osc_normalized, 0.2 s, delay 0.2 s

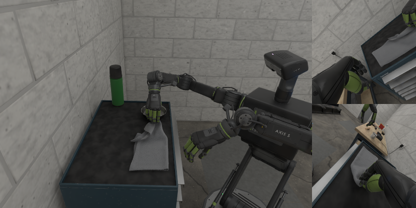R 405 -440 74, 3 4 -100, 71 70 5, 0, tips 12 41 124, 21 53 126, 3 54 126, -12 47 121, -28 49 109. L 535 -108 141, 12 -12 -99, -71 69 -17, 26, tips 15 -26 124, 21 -67 125, 4 -68 125, -13 -68 122, -27 -69 110. Camera 1040 188 673, -61 -62 -49, -72 70 2

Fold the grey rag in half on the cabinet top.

[-0.012, -0.041, -0.066, 0.000, 0.000, 0.000, 1.00, 0.000, 0.000, 0.000, 0.000, 0.000, 0.000, 0.000, 0.000, 0.000, 0.000, 0.000, 0.000, 0.000, 0.000, 0.000, 0.000, 0.000, 0.000, 0.000, 0.000, 0.000, 0.46, 0.000, 0.000, 0.000, 0.000, 0.000, 0.000, 0.000, 0.000, 0.000, 0.000, 0.000, 0.000, 0.000, 0.000, 0.000]
